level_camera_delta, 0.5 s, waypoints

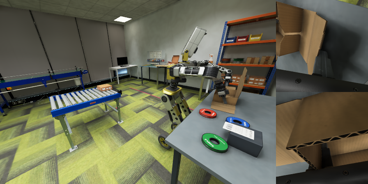R 780 464 809, 31 91 -28, 67 0 74, 3. L 1024 439 1106, -38 75 -54, 49 66 57, 0. Base. Camera 1282, -2 36 93, 100 6 0

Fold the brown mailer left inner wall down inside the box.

R499508500500500500497 L456467451492490492500
